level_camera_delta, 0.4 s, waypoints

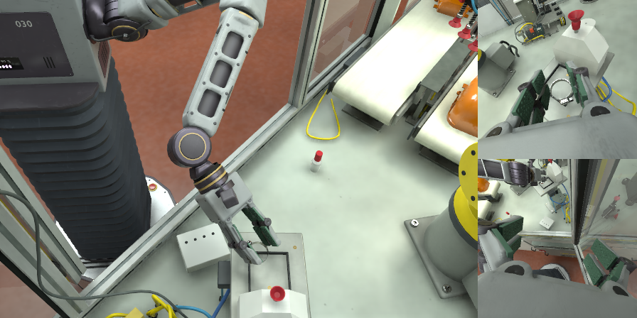R -465 509 494, 67 68 -28, -66 38 -65, 112. L 63 721 331, 58 58 -57, -70 0 -72, 40. Camera 1989, 3 80 60, 100 -3 0

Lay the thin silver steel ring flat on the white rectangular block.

R499499502500500500501 L428496550500499499491
